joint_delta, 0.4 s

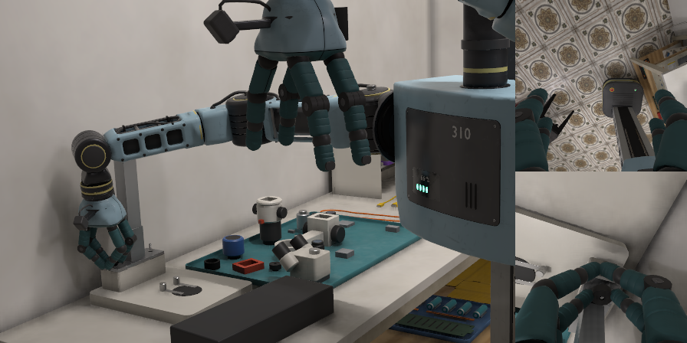R joints 82 75 -89 64 84 -88 33, 439 -601 85, -10 -10 -99, 72 -69 0, 0, tips 18 -7 127, 19 5 126, -19 18 131, -19 -16 131. L joints 132 34 -103 66 -62 115 -56, 494 238 430, 0 0 -100, 0 -100 0, 112, tips 19 66 131, 19 -66 131, -19 -66 131, -19 66 131. Torso joints 625. Base. Camera 887 901 567, -45 -87 -20, -88 47 -5

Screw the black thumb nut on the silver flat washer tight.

R512420484319552471822500t500502499i500496498m500482493r500518492 L500500500500500500501500 B500500500
